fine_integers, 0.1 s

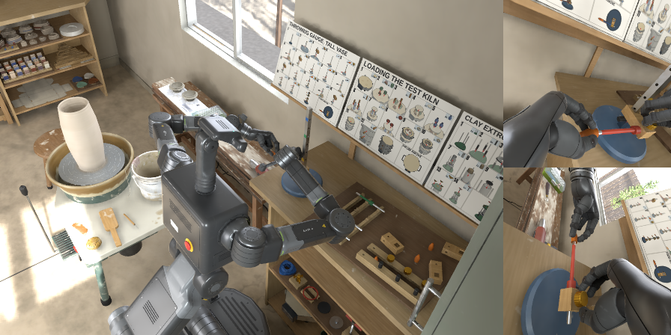R 487 74 113, 42 -12 -90, 48 87 11, 19, tips 9 31 123, 25 65 125, 7 64 123, -9 41 58, -22 41 52. L 499 228 86, -5 -86 -51, -100 6 0, 8, tips 15 -36 125, 23 -57 125, 6 -61 125, -10 -43 56, -22 -42 51. Base. Camera -438 -893 1315, 44 60 -67, 81 -59 0
48696,7365,11285,7101,25989,-75,1932,910,3051,12310,2530,6540,12503,659,6426,12347,-950,4051,5762,-2178,4079,5240,49940,22774,8581,15351,-16248,8822,814,1536,-3551,12486,2320,-5680,12521,622,-6050,12544,-994,-4345,5583,-2229,-4216,5094,0,0,0

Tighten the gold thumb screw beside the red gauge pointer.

48377,7476,12034,7115,25987,-96,2684,1058,2492,12361,2477,6982,12505,651,6970,12401,-954,4046,5858,-2166,4079,5348,49952,22684,8621,15395,-16217,8721,840,1587,-3498,12483,2318,-5776,12518,619,-6099,12490,-1001,-4362,5555,-2198,-4218,5096,2,4,4
